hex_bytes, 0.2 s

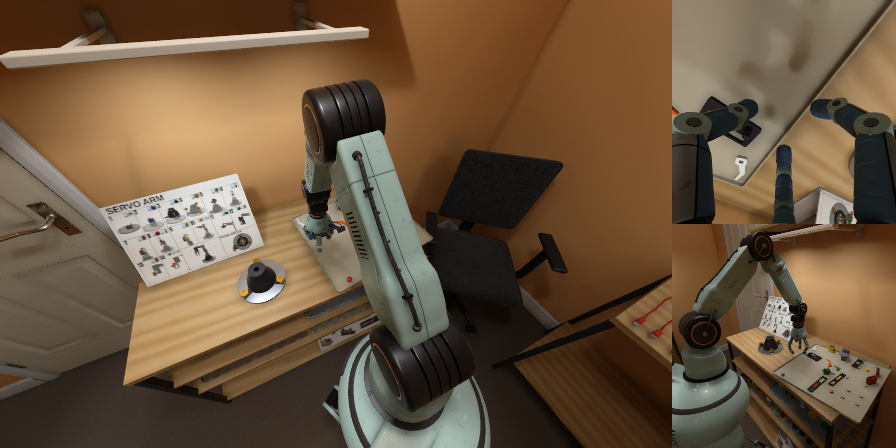R -62 682 527, 0 100 1, -84 0 -54, 59, tips 0 -38 147, 33 19 147, -33 19 147. Base. Head -48 48. Camera 1553, 0 74 67, 100 0 0

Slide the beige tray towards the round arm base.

8037FD829800800800938800800800800800800800800800800800800800800
